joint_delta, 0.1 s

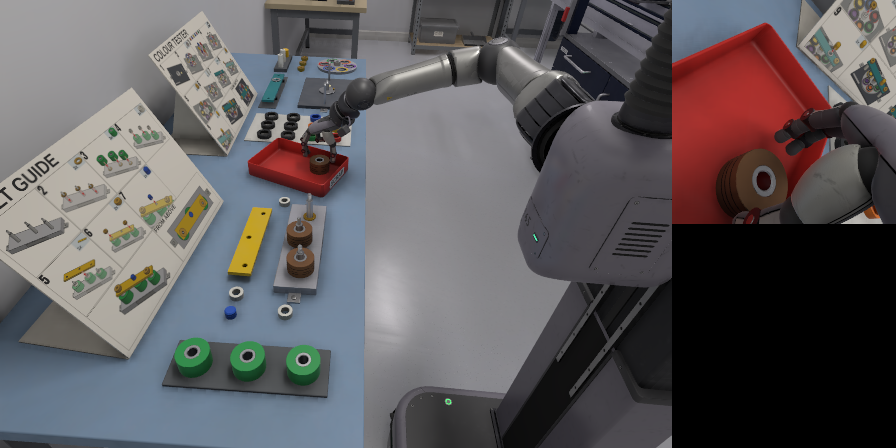R joints 123 89 41 97 63 43 -138, 479 -451 851, 0 0 -100, 94 -35 0, 61, tips 12 3 105, 20 76 106, 5 76 105, -8 35 49. Torso joints 744. Base. Camera 374 466 1396, 5 -77 -64, -100 -9 3

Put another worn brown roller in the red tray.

R532511527577486574518504t500498500i500502500m500502500r500499505
